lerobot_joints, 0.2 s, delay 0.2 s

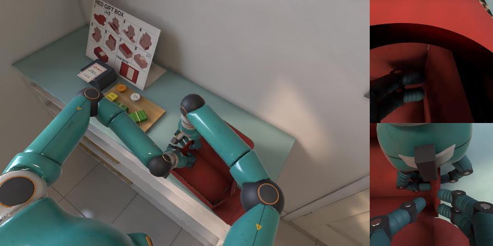R joints 112 22 -75 71 91 -90 -13, 515 79 922, 3 0 -100, 8 100 0, 15, tips 0 -16 145, 12 16 146, -12 15 147. L joints 93 49 -88 123 32 -85 14, 514 87 837, 67 2 -74, -1 100 2, 15, tips 0 17 129, 12 -16 131, -12 -16 130. Torso joints 430. Base. Camera 158 -110 1645, 49 29 -82, 59 -80 7
{"right_j1.pos": 112.3, "right_j2.pos": 22.0, "right_j3.pos": -75.1, "right_j4.pos": 70.5, "right_j5.pos": 91.1, "right_j6.pos": -89.6, "right_j7.pos": -12.9, "right_grip.pos": 12, "right_thumb_x.pos": 0.0, "right_thumb_y.pos": -16.4, "right_thumb_z.pos": 145.4, "right_index_x.pos": 11.5, "right_index_y.pos": 15.7, "right_index_z.pos": 146.5, "right_middle_x.pos": -11.5, "right_middle_y.pos": 15.0, "right_middle_z.pos": 146.7, "left_j1.pos": 93.1, "left_j2.pos": 48.8, "left_j3.pos": -87.7, "left_j4.pos": 122.5, "left_j5.pos": 31.6, "left_j6.pos": -85.2, "left_j7.pos": 13.8, "left_grip.pos": 12, "left_thumb_x.pos": 0.0, "left_thumb_y.pos": 17.0, "left_thumb_z.pos": 129.1, "left_index_x.pos": 11.5, "left_index_y.pos": -15.5, "left_index_z.pos": 130.6, "left_middle_x.pos": -11.5, "left_middle_y.pos": -15.6, "left_middle_z.pos": 130.4, "t1.pos": 430.2, "forward.pos": 0.0, "left.pos": 0.0, "turn_left.pos": 0.0}

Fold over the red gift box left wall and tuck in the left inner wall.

{"right_j1.pos": 111.8, "right_j2.pos": 22.1, "right_j3.pos": -75.3, "right_j4.pos": 70.7, "right_j5.pos": 90.8, "right_j6.pos": -89.2, "right_j7.pos": -12.1, "right_grip.pos": 0, "right_thumb_x.pos": 0.0, "right_thumb_y.pos": -5.5, "right_thumb_z.pos": 142.4, "right_index_x.pos": 11.5, "right_index_y.pos": 6.9, "right_index_z.pos": 144.6, "right_middle_x.pos": -11.5, "right_middle_y.pos": 6.3, "right_middle_z.pos": 144.8, "left_j1.pos": 93.0, "left_j2.pos": 50.4, "left_j3.pos": -88.0, "left_j4.pos": 123.6, "left_j5.pos": 30.5, "left_j6.pos": -82.5, "left_j7.pos": 11.8, "left_grip.pos": 11, "left_thumb_x.pos": 0.0, "left_thumb_y.pos": 16.0, "left_thumb_z.pos": 128.8, "left_index_x.pos": 11.5, "left_index_y.pos": -15.2, "left_index_z.pos": 130.5, "left_middle_x.pos": -11.5, "left_middle_y.pos": -15.2, "left_middle_z.pos": 130.2, "t1.pos": 430.2, "forward.pos": 0.2, "left.pos": -0.1, "turn_left.pos": 0.0}
